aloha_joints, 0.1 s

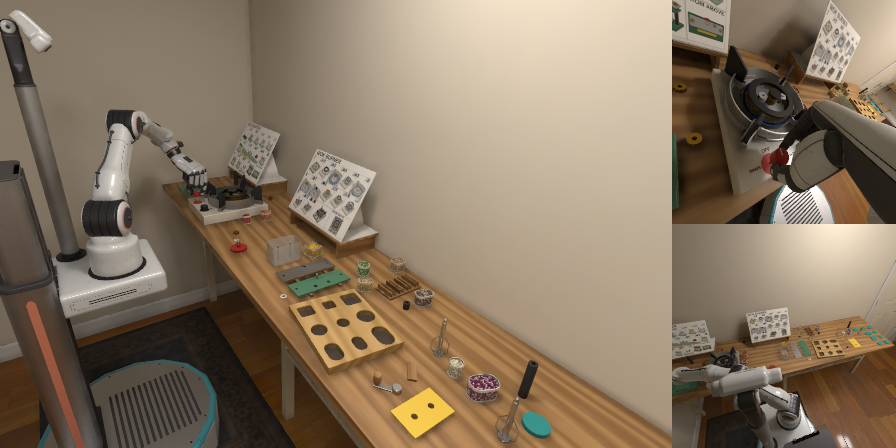R joints -61 40 72 -65 99 89, 477 491 104, 0 0 -100, 66 -75 0, 14, tips 22 42 176, 22 90 178, 9 64 89, -14 60 80, -31 59 72. Torso joints 530. Base. Camera -12 -1285 748, 55 73 -41, 81 -59 5
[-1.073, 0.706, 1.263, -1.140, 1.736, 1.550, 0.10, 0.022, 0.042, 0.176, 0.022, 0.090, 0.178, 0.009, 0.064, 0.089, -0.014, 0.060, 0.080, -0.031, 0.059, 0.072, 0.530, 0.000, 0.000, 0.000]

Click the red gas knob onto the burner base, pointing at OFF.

[-1.072, 0.704, 1.267, -1.140, 1.734, 1.551, 0.00, 0.023, 0.063, 0.170, 0.024, 0.072, 0.172, 0.009, 0.064, 0.090, -0.014, 0.060, 0.079, -0.030, 0.059, 0.072, 0.530, 0.000, 0.000, 0.000]
